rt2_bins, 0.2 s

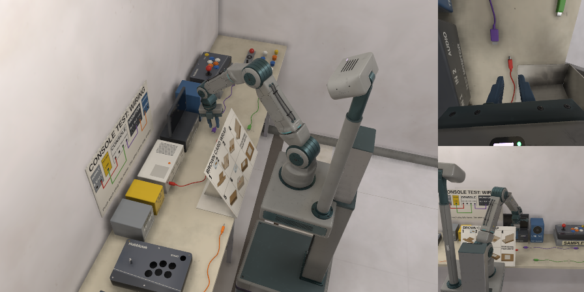R 525 -190 125, -17 -3 -98, -97 -16 18, 27. Base. Camera 28 1195 1505, 22 -66 -72, -94 -33 1

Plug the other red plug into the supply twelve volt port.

0 124 129 100 128 128 128 193 128 128 128
